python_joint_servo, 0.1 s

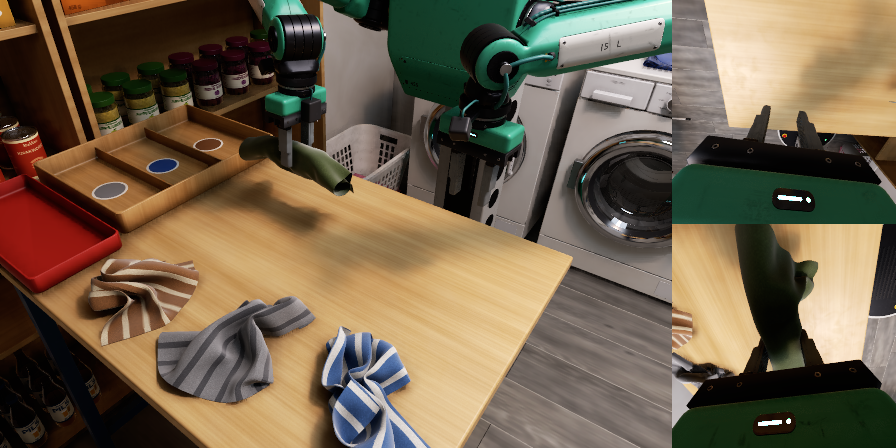R joints 116 13 -116 87 -67 71 -27, 623 -10 119, 8 0 -100, -100 -3 -8, 42. L joints 126 52 -124 105 110 -81 43, 563 309 141, -1 0 -100, -4 -100 0, 40. Torso joints 554. Base. Camera 1194 588 551, -61 -54 -58, -66 75 -1
right.servo_j([2.020, 0.234, -2.029, 1.520, -1.173, 1.240, -0.468])
right.gripper.move(0.042)
left.servo_j([2.192, 0.905, -2.165, 1.832, 1.918, -1.408, 0.745])
left.gripper.move(0.040)
torso.move(0.554)
base.move(0.000, 0.000, 0.000)

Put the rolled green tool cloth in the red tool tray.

right.servo_j([2.021, 0.234, -2.028, 1.520, -1.173, 1.241, -0.468])
right.gripper.move(0.038)
